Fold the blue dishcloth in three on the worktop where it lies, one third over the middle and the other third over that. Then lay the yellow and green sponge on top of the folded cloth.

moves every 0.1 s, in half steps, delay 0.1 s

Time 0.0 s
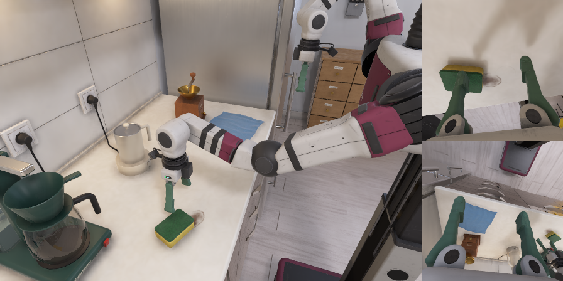C534 R583590474500600500467500406100e625495489 L476642386500600500533500594100e535592369

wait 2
R498502504499498503500
R493504509500494507500
R488506512500488512500
R484510516500484516500
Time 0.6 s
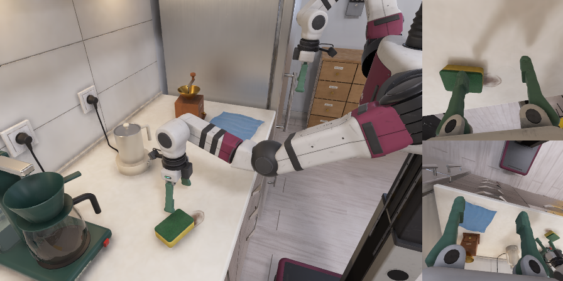C534 R582590475496600500470498405100e627497492 L476642386500600500533500594100e535592369

R480512521501482521500
R474514523504480526500
R468516524504478530500
R462518525504476535500
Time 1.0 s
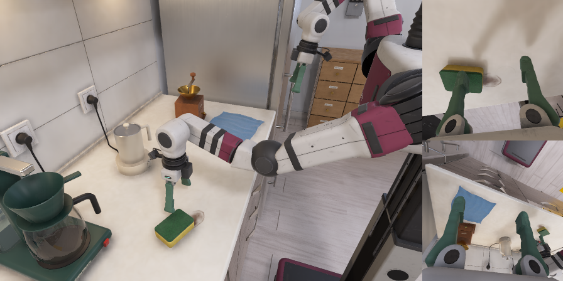C534 R577593479482598499483496402100e631503499 L476642386500600500533500594100e535592369

R457518526506474538500
R453516526508474542500
R450514525511478545500
R446512523513480546500e533590527
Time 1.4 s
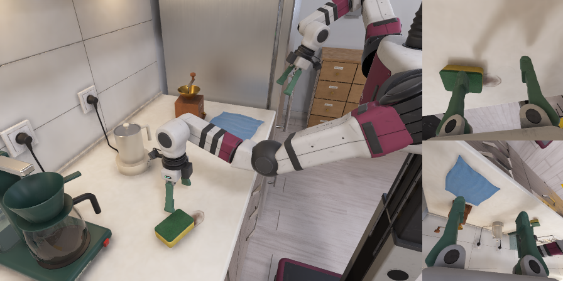C534 R566597485451587496506498400100e643525511 L476642386500600500533500594100e535592369

R444510519516480546500e534600522
R443506518517484548500e530608515
R446502516517488548500
R450500514519490547500
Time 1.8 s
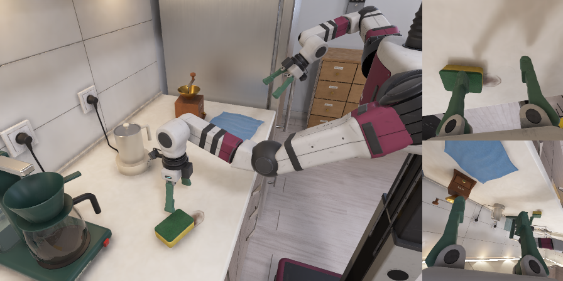C534 R556599489427568495517512402100e648542514 L476642386500600500533500594100e535592369

R455500511521494543500
R458498508520498542500
R462494506520500537500
R467494503519502533500
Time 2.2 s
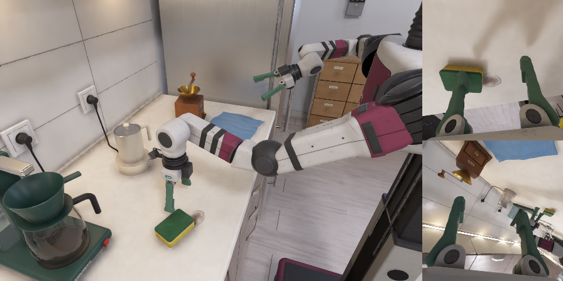C534 R546599492408540499515532406100e652566512 L476642386500600500533500594100e535592369

R472496503517504529500
R478498502515504526500
R481496500514504520500
R486496499512506516500
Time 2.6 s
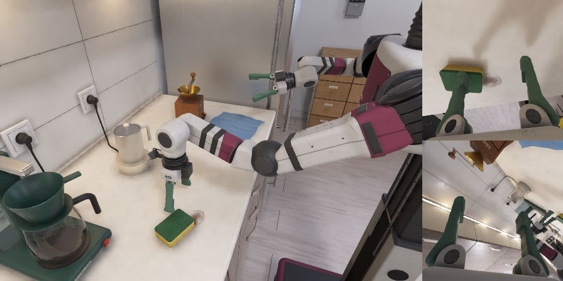C534 R539598492402518505504546411100e652584505 L476642386500600500533500594100e535592369

R490498499508504514500
R495498499505502509500
R497500499
hold
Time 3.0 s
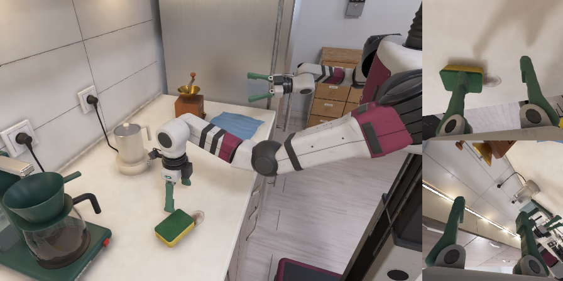C534 R537598492401507508497553415100e651592500 L476642386500600500533500594100e535592369

hold
R500500500498502501500
R498500504488504500500
R494504506474506499492
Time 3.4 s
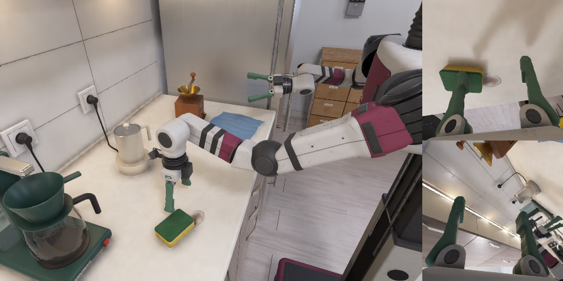C534 R537598492401507509495551414100e650593500 L476642386500600500533500594100e535592369

R487508510456512501500
R480512514439518499485
R478514513428520501500
R478516511424522501479
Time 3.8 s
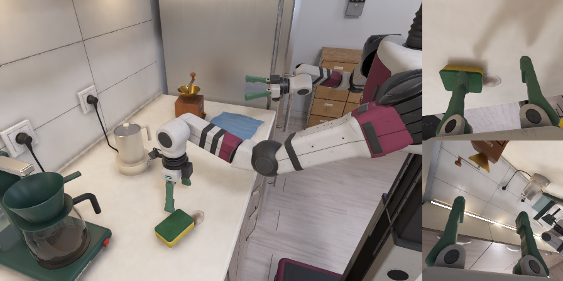C534 R533600495402512516486516402099e646597498 L476642386500600500533500594100e535592369

R479518508422524502500
R480518505422524502483
R480520502422526502500
R480522502424526501494
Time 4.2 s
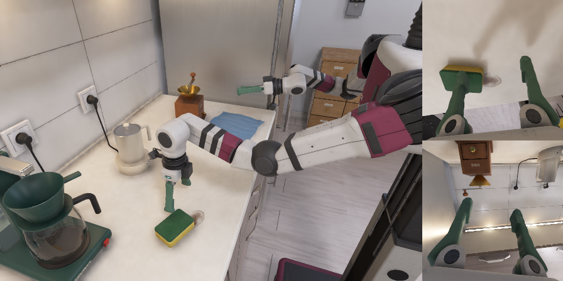C534 R528604496405523523469458415072e638603495 L476642386500600500533500594100e535592369

R479522501424528501500
R479524501424530501492
R480526498426534500500
R482526497427536499492
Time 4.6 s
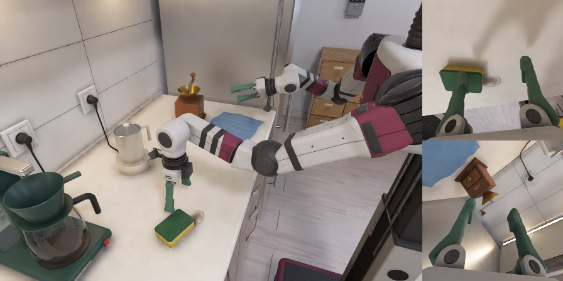C534 R524609497411537527455420461060e628607492 L476642386500600500533500594100e535592369

R482526497428538501500
R481530500430540500493
R480532502432544496500
R480534502433546493494
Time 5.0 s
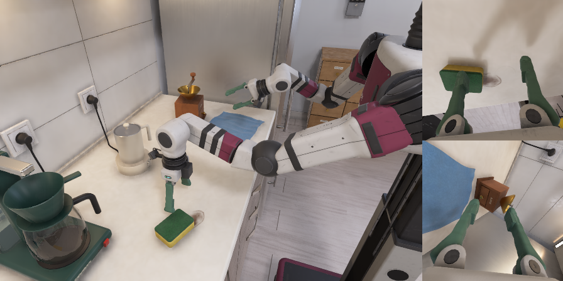C534 R519616496420553528452415522048e618608489 L476642386500600500533500594100e535592369

R479536501435548492500
R479538501438552490495
R481538500441554486500
R485538498443554483495
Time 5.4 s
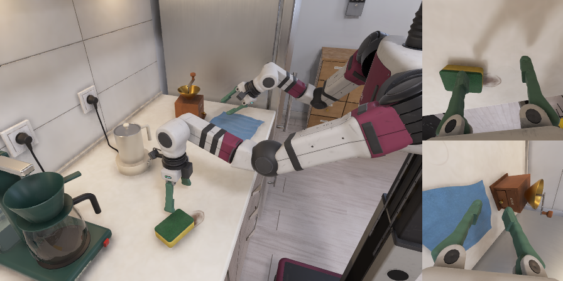C534 R515624497435571526466443575039e605607487 L476642386500600500533500594100e535592369

R486536492447558481500
R488534488449560477496
R493530481452560475500
R496522474458562472496
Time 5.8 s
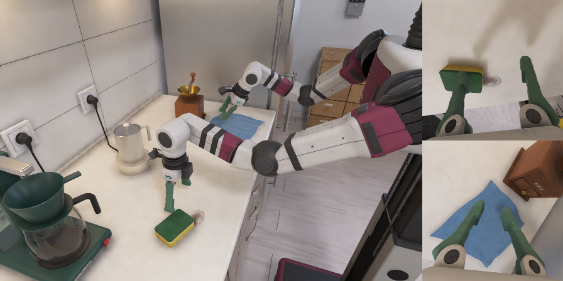C534 R512632495458589516500482598031e591601485 L476642386500600500533500594100e535592369

R501514467463560469500
R505508465468554470500
R505504474478538478500
R506500483487524487500
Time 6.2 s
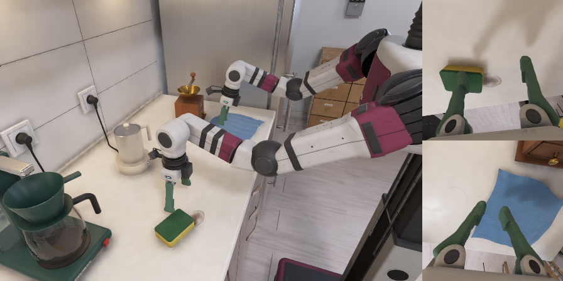C534 R512636488482598505537502593027e581595482 L476642386500600500533500594100e535592369

R504498491494512494500
hold
hold
hold
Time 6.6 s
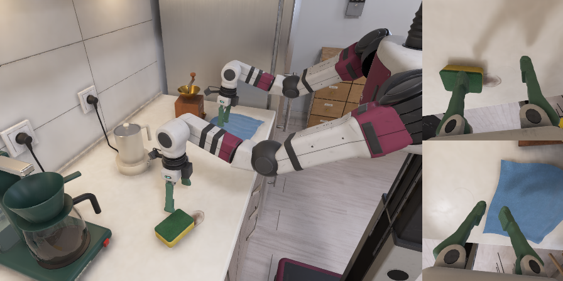C534 R513636486488599501548505588027e578593481 L476642386500600500533500594100e535592369

R500512500
R503526501
R505542501
R505552501
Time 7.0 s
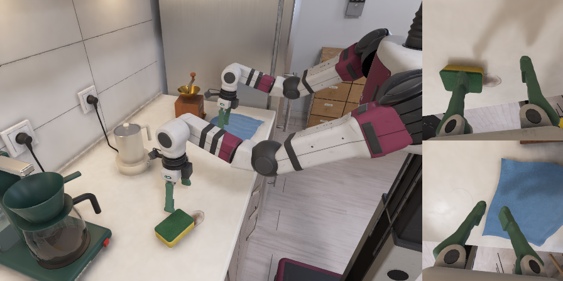C534 R513641486488599501548505588027e579595481 L476642386500600500533500594100e535592369

R506550499
R504540500500500500500
R503530501
R500522500
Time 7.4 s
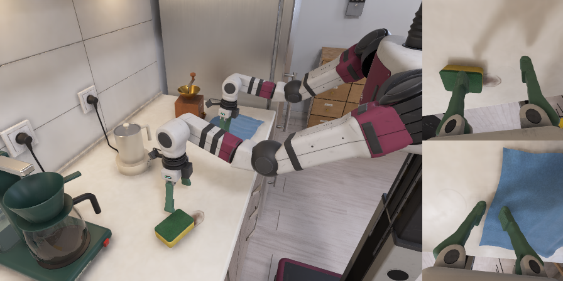C534 R514650486489599501547505588027e580597479 L476642386500600500533500594100e535592369

R500512500
hold
hold
hold
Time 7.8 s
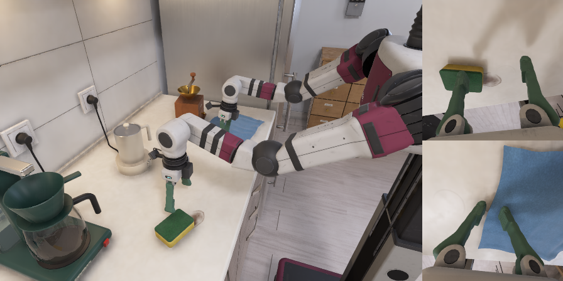C534 R514651486488599501547504588027e580597479 L476642386500600500533500594100e535592369

R502506503500500500493
R503506505500500500486
R504506507
R505506509497500499482
R504504507
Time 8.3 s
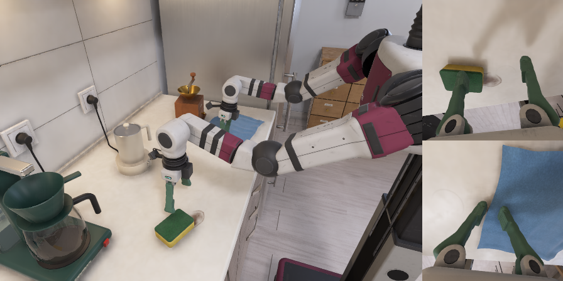C534 R514651487488599502547504588017e581597480 L476642386500600500533500594100e535592369

R504502507500500500493
R503502505
hold
R501500502
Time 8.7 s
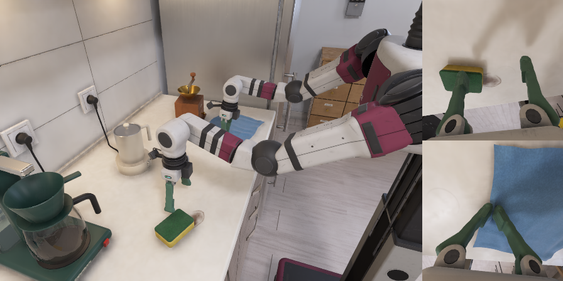C534 R515652488489599501547504588003e581598480 L476642386500600500533500594100e535592369

hold
hold
R501500502
R502490503
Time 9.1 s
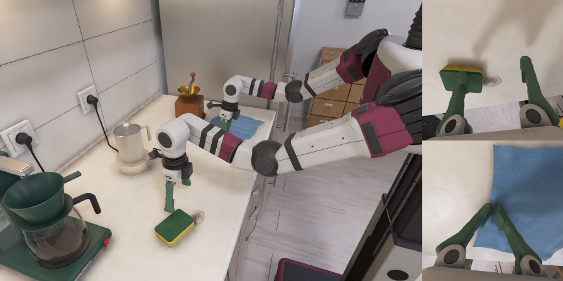C534 R515652489489599501547504588003e581598480 L476642386500600500533500594100e535592369

R505478509
R509472515
R512474521
R508486514
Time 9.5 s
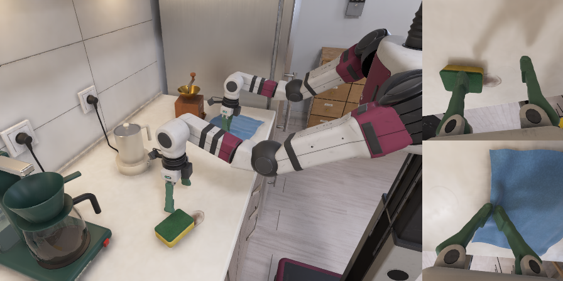C534 R516648491488599501547504588003e583597482 L476642386500600500533500594100e535592369

R503496505
hold
hold
hold
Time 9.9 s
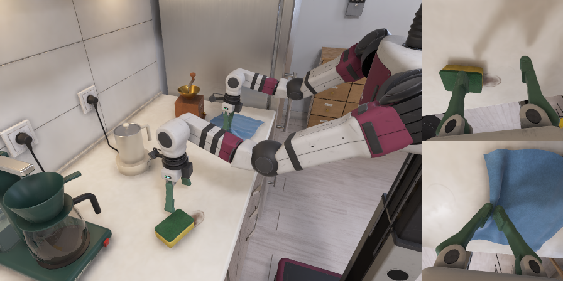C534 R517646493488599501547504588003e583596484 L476642386500600500533500594100e535592369

R501498502497500502500
R503498505490500503500
R509498511485500506500
R509494515483500510500
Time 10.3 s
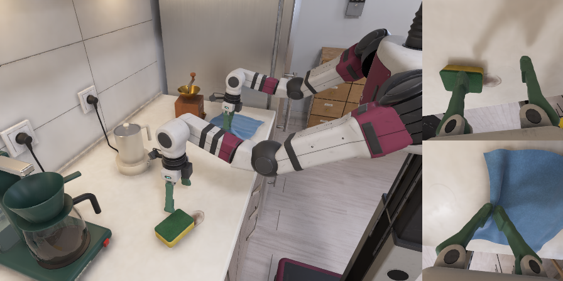C534 R518645493487599496547509588003e585596486 L476642386500600500533500594100e535592369

R510494517478498511500
R511492519477498512500
R511492519478500511495
R512494521479500512500
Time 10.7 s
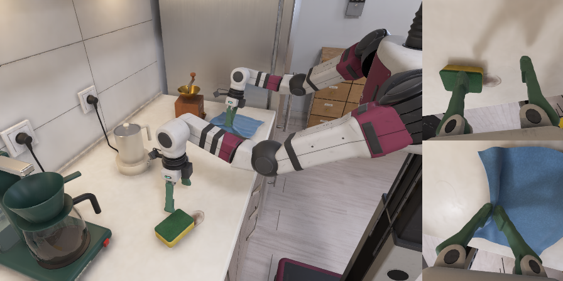C534 R520644497479596481545527585003e590594492 L476642386500600500533500594100e535592369

R513496522479500512500
R513496522479500512500
R511500522479502512500
R511504522481502511500
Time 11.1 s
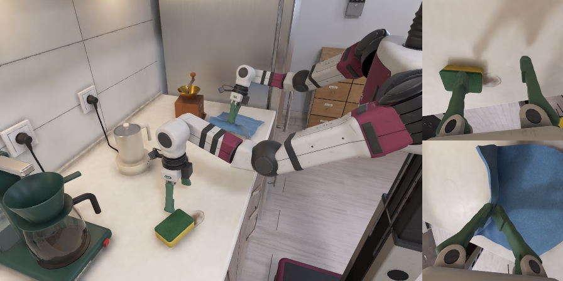C534 R523643502471589466542544579002e593592496 L476642386500600500533500594100e535592369

R513510525486502508500
R515516529491502505500
R511518522
R507516512
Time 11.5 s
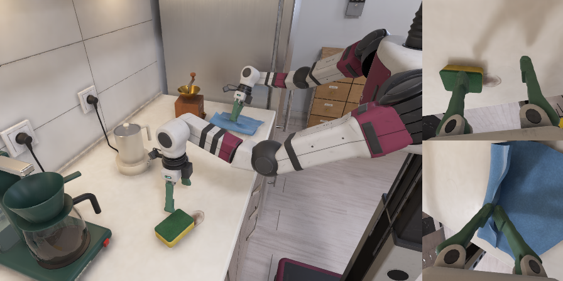C534 R526646508465584457540554574002e593589498 L476642386500600500533500594100e535592369

R503510505
R501504502
hold
hold
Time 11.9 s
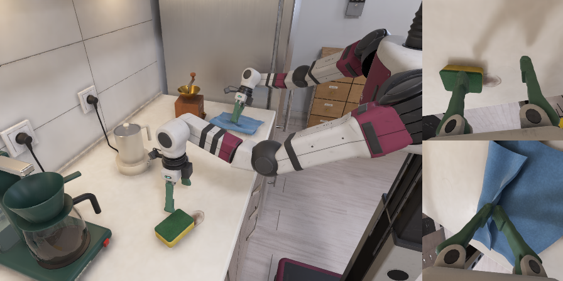C534 R526648509465584458540554574002e592589498 L476642386500600500533500594100e535592369

hold
hold
hold
hold
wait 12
